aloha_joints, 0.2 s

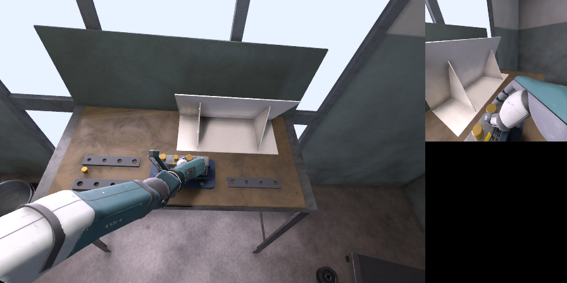R joints 34 34 106 -17 61, 637 -348 978, 72 15 -68, 20 -98 0, 9, tips 16 30 124, 16 63 125, 7 45 62. Torso joints 611. Base. Camera 230 -362 1638, 59 -8 -80, -1 -100 9
[0.597, 0.595, 1.843, -0.295, 1.065, 0.10, 0.016, 0.030, 0.124, 0.016, 0.063, 0.125, 0.007, 0.045, 0.062, 0.611, 0.000, 0.000, 0.000]

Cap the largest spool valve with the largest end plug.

[0.598, 0.610, 1.839, -0.299, 1.064, 0.00, 0.016, 0.045, 0.119, 0.018, 0.048, 0.120, 0.007, 0.045, 0.062, 0.610, 0.000, 0.000, 0.000]
